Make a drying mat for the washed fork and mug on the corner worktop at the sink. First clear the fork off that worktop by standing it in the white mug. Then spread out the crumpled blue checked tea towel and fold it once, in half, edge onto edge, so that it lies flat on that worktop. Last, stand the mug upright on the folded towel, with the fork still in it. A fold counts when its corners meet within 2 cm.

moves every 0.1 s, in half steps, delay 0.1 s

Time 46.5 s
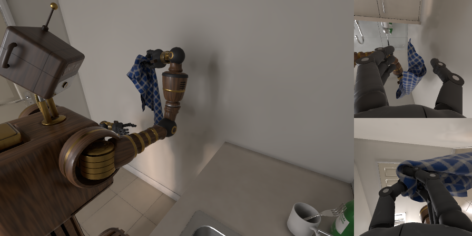C527 R457535495431517571524597500001t500492644i523489641m500510649r477498644e483607435 L411657516595497469531500595079t500549645i523452647m500452647r477452647e300672470

hold
hold
hold
hold
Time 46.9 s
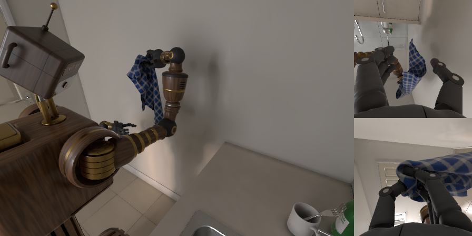C527 R457535495431517571524597500001t500492644i523489641m500510649r477498644e483607435 L411657516595497469531500595079t500549645i523452647m500452647r477452647e300672470

hold
hold
hold
hold
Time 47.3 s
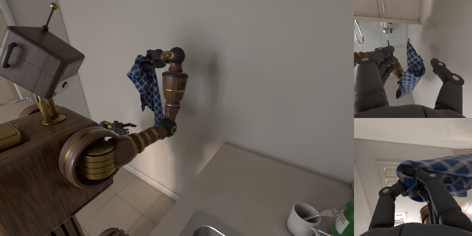C527 R457535495431517571524597500001t500492644i523489641m500510649r477498644e483607435 L411657516595497469531500595079t500549645i523452647m500452647r477452647e300672470

hold
hold
hold
hold
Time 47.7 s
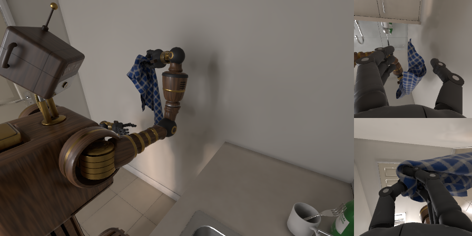C527 R457535495431517571524597500001t500492644i523489641m500510649r477498644e483607435 L411657516595497469531500595079t500549645i523452647m500452647r477452647e300672470

hold
hold
hold
hold
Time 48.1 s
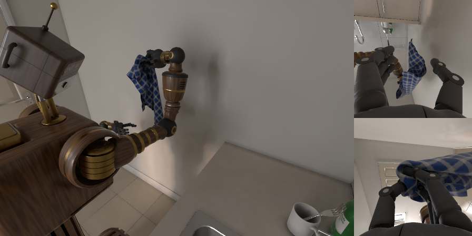C527 R457535495431517571524597500001t500492644i523489641m500510649r477498644e483607435 L411657516595497469531500595079t500549645i523452647m500452647r477452647e300672470

hold
hold
hold
hold
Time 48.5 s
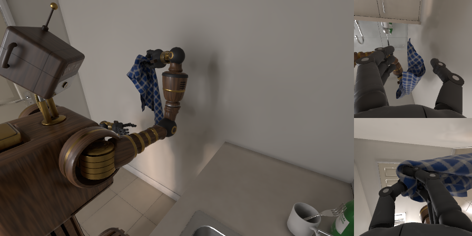C527 R457535495431517571524597500001t500492644i523489641m500510649r477498644e483607435 L411657516595497469531500595079t500549645i523452647m500452647r477452647e300672470

hold
hold
hold
hold
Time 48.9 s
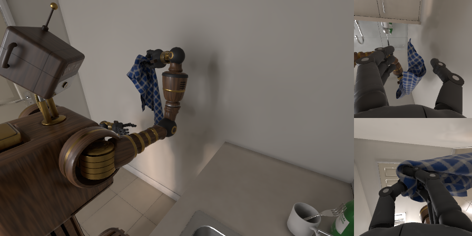C527 R457535495431517571524597500001t500492644i523489641m500510649r477498644e483607435 L411657516595497469531500595079t500549645i523452647m500452647r477452647e300672470

hold
hold
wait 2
L510496497t500494500i500504500m500504500r500504500
L522494494500502500500t500488500i500511500m500511500r500511500
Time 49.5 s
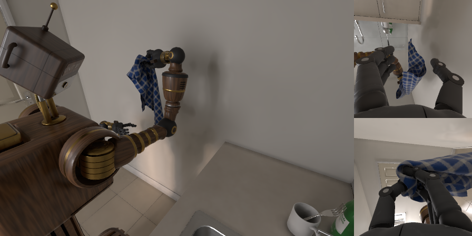C527 R457535495431517571524597500001t500492644i523489641m500510649r477498644e483607435 L411657516595497469531500595079t500549645i523452647m500452647r477452647e301673470

L538494488502504501500t500493500i500506500m500506500r500506500
L553494485500506503500t500493500i500502500m500502500r500502500
L567490480500508503500t500499500i500503500m500503500r500503500
L579488476500508503500t500495499
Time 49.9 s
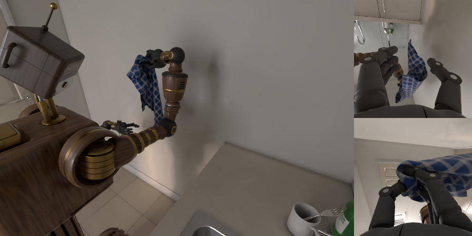C527 R457535495431517571524597500001t500492644i523489641m500510649r477498644e483607435 L421655513594497466534500594064t500541645i523459647m500459647r477459647e316678469

L583488474500508503500t500484497i500510499m500510499r500510499
L582488476502510501500t500498500i500501500m500501500r500501500
L571488480502508501500t500488498i500507499m500507499r500507499
L557490483502506504500t500505501i500499500m500499500r500499500
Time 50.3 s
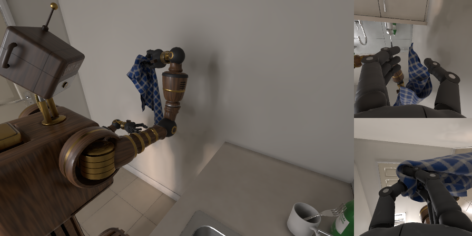C527 R457535495431517571524597500001t500492644i523489641m500510649r477498644e483607435 L439653508591498459541500591050t500533644i523465647m500465647r477465647e339680466

L539492487500504503500
L525494493502502501500
L511496495502502501500
hold
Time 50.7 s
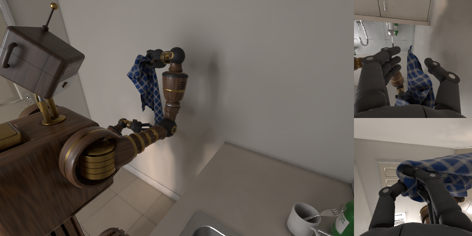C527 R457535495431517571524597500001t500492644i523489641m500510649r477498644e483607435 L447651505590500456544500590053t500536645i523465646m500465646r477465646e347680465

L500500500
hold
hold
hold
hold
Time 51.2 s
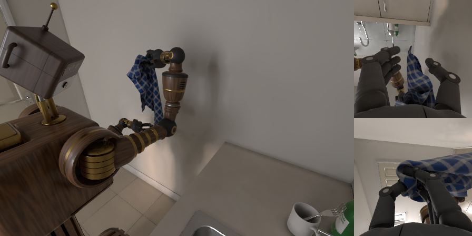C527 R457535495431517571524597500001t500492644i523489641m500510649r477498644e483607435 L447652505590500456544500590054t500537645i523465646m500465646r477465646e347680465

hold
L505498496t500497500i500503500m500503500r500503500
L511498491t500495500i500505500m500505500r500505500
L522498484
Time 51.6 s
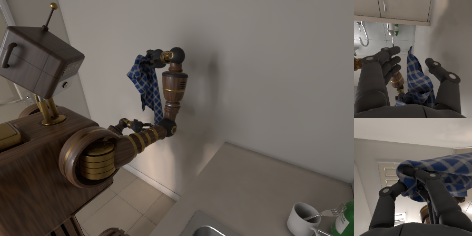C527 R457535495431517571524597500001t500492644i523489641m500510649r477498644e483607435 L449651505590500456544500590051t500535645i523466646m500466646r477466646e349680465

L533500479i500502500m500502500r500502500
L541498475t500489497i500505499m500505499r500505499
L546498471t500496499i500502500m500502500r500502500
L542498473t500491498i500505499m500505499r500505499
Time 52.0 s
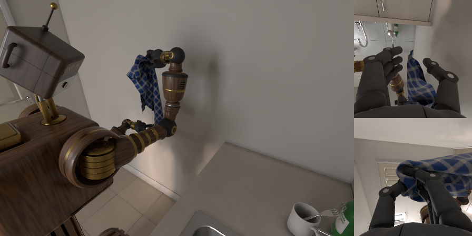C527 R457535495431517571524597500001t500492644i523489641m500510649r477498644e483607435 L457651499590500456544500590039t500528644i523471646m500471646r477471646e357679459

L534498478t500504501i500499500m500499500r500499500
L523498482
L515500489i500498501m500498501r500498501
hold
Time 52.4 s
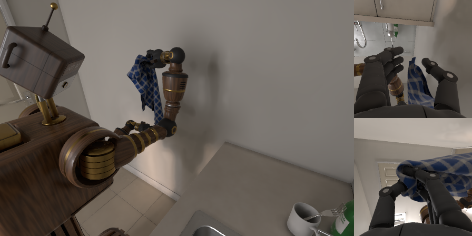C527 R457535495431517571524597500001t500492644i523489641m500510649r477498644e483607435 L463651495590500456544500590042t500530644i523471646m500471646r477471646e363679455

hold
Lt500496500i500504500m500504500r500504500
Li500505500m500505500r500505500
Li500505500m500505500r500505500
Lt500496500i500505500m500505500r500505500
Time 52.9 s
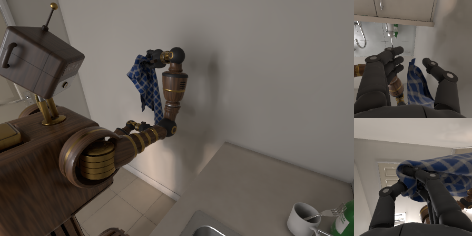C527 R457535495431517571524597500001t500492644i523489641m500510649r477498644e483607435 L463651495590500456544500590037t500529645i523473647m500473647r477473647e363679455

Lt500496500i500505500m500505500r500505500
Lt500496500i500505500m500505500r500505500
Lt500496500i500505500m500505500r500505500
Lt500496500i500505500m500505500r500505500
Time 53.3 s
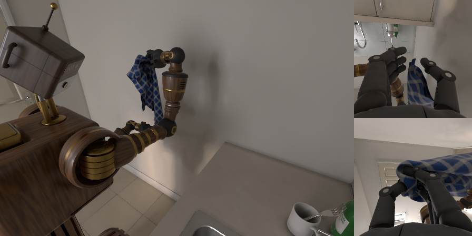C527 R457535495431517571524597500001t500492644i523489641m500510649r477498644e483607435 L463651495590500456544500590028t500525645i523479647m500479647r477479647e363679455

Lt500496500i500505500m500505500r500505500
Lt500496500i500505500m500505500r500505500
Lt500496500i500505500m500505500r500505500
Lt500496501i500505500m500505500r500505500
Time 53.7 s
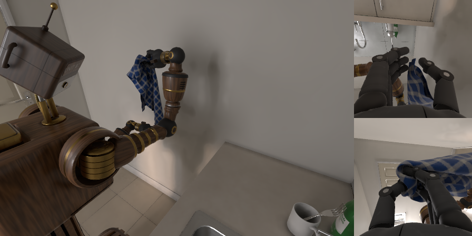C527 R457535495431517571524597500001t500492644i523489641m500510649r477498644e483607435 L463651495590500456544500590018t500520645i523484647m500484647r477484647e363679455

Lt500496501i500505500m500505500r500505500
Lt500496500i500505500m500505500r500505500
Lt500495500i500505500m500505500r500505500
Lt500494500i500505500m500505500r500505500
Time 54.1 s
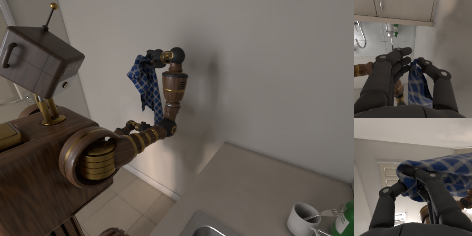C527 R457535495431517571524597500001t500492644i523489641m500510649r477498644e483607435 L463651495590500456544500590008t500516645i523490647m500490647r477490647e363679455

Li500506500m500506500r500506500
Lt500495500i500506500m500506500r500506500
Lt500494500i500506500m500506500r500506500
Lm500506499
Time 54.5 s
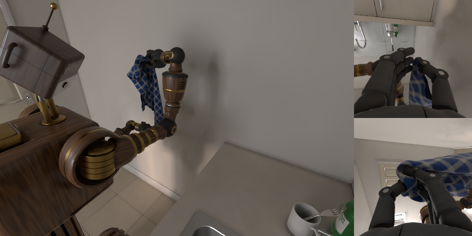C527 R457535495431517571524597500001t500492644i523489641m500510649r477498644e483607435 L463651495590500456544500590000t500512646i523496647m500494648r477496647e363679455

Lt500497499i500501500m500503499r500501500
Lt500487494i500506497m500510496r500507497
Lt500477488i500511495m500515493r500512494
Lt500471483i500514493m500519491r500515492
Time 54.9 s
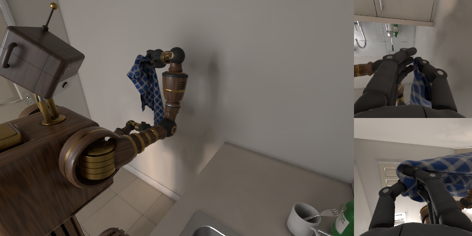C527 R457535495431517571524597500001t500492644i523489641m500510649r477498644e483607435 L463651495590500456544500590000t500511646i523501646m500494648r477499647e363679455

hold
hold
Lt500481488i500502499m500523489r500504498
Lt500486491
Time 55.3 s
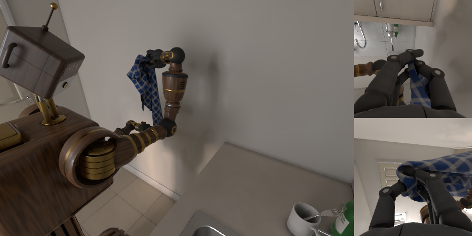C527 R457535495431517571524597500001t500492644i523490641m500510649r477498644e483607435 L463651495590500456544500590000t500498640i523512640m500490650r477509641e363679455

hold
hold
Lt500488493
Lt500488493m500524489
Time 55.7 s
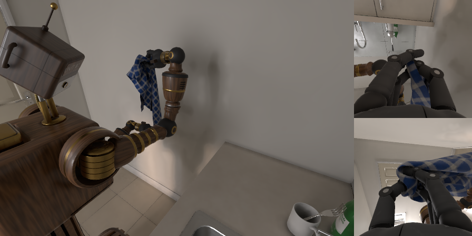C527 R457535495431517571524597500001t500492644i523490641m500510649r477498644e483607435 L463651495590500456544500590000t500496639i523513640m500489650r477511640e363679455

Lt500485493
hold
hold
hold
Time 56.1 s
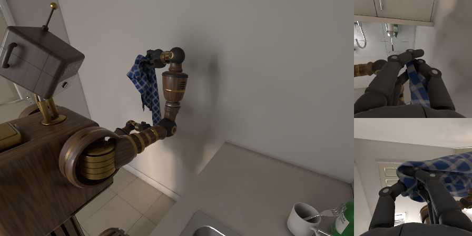C527 R457535495431517571524597500001t500492644i523490641m500510649r477498644e483607435 L463651495590500456544500590000t500496641i523513640m500488651r477512640e363679455

Lt500486490
hold
Lt500486490
hold
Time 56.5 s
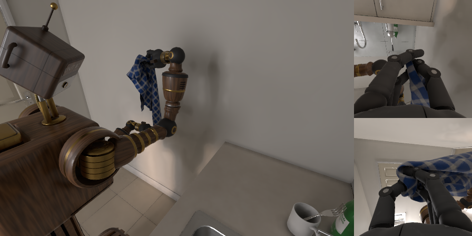C527 R457535495431517571524597500001t500492644i523490641m500510649r477498644e483607435 L463651495590500456544500590000t500495641i523513640m500487651r477512640e363679455

hold
hold
hold
hold
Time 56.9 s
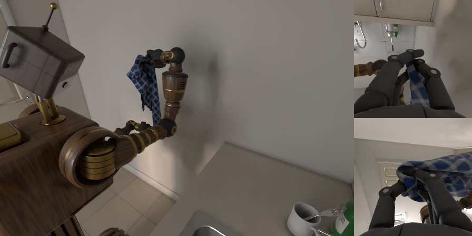C527 R457535495431517571524597500001t500492644i523490641m500510649r477498644e483607435 L463651495590500456544500590000t500496641i523513640m500487651r477512640e363679455

hold
hold
hold
hold
hold
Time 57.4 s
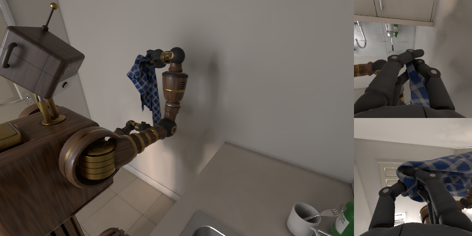C527 R457535495431517571524597500001t500492644i523490641m500510649r477498644e483607435 L463651495590500456544500590000t500495641i523513640m500487651r477512640e363679455

hold
hold
hold
hold
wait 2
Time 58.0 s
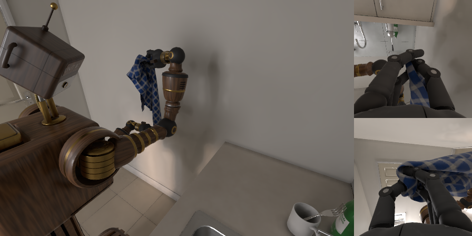C527 R457535495431517571524597500001t500492644i523490641m500510649r477498644e483607435 L463651495590500456544500590000t500496641i523513640m500486651r477512640e363679455

hold
Lt500487490m500523490
Lt500495495i500491503m500516493r500491503
Lt500513502i500476506m500501495r500475506
Lt500527505i500464506m500490497r500471506
Lt500529505r500470504
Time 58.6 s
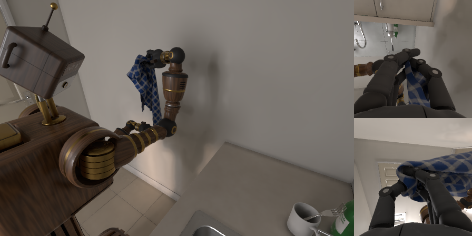C527 R457535495431517571524597500001t500492644i523490641m500510649r477498644e483607435 L463651495590500456544500590000t500503642i523494645m500486648r477494645e363679455

Lt500524504i500480502m500488499r500481502
Lt500514500r500488501
Li500496500
Lm500498499
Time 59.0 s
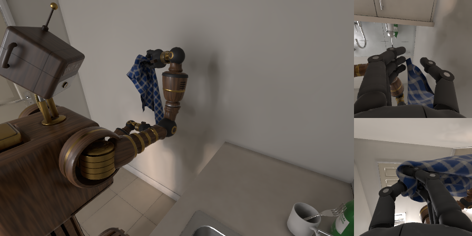C527 R457535495431517571524597500001t500492644i523490641m500510649r477498644e483607435 L463651495590500456544500590033t500527646i523475647m500475647r477475647e363679455

hold
hold
L496498502
L492500504
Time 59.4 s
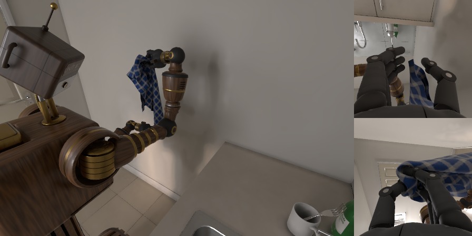C527 R457535495431517571524597500001t500492644i523490641m500510649r477498644e483607435 L463651496590500456544500590035t500528645i523474647m500474647r477474647e363679455

L485500507
L484500508
L485500507
L488500506
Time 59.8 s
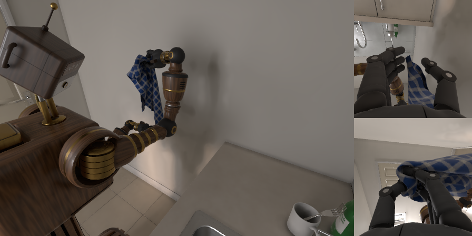C527 R457535495431517571524597500001t500492644i523490641m500510649r477498644e483607435 L460652497590500456544500590035t500528645i523474647m500474647r477474647e360679457

hold
hold
hold
hold
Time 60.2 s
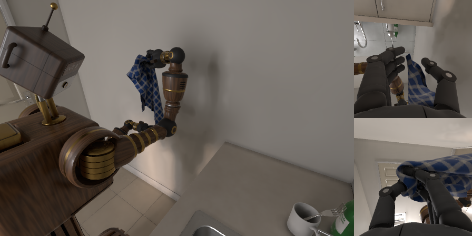C527 R457535495431517571524597500001t500492644i523490641m500510649r477498644e483607435 L459652498590500456544500590035t500528645i523474647m500474647r477474647e359679457

hold
hold
hold
hold
